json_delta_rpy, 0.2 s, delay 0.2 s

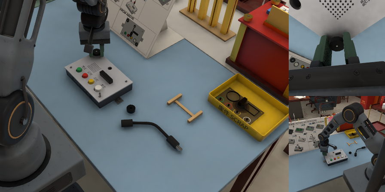R 452 244 54, 0 0 -100, -83 55 0, 25. Base. Camera 10 -482 787, 45 48 -75, 76 -65 4

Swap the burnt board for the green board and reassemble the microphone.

{"arm": {"grip": 0.38}}
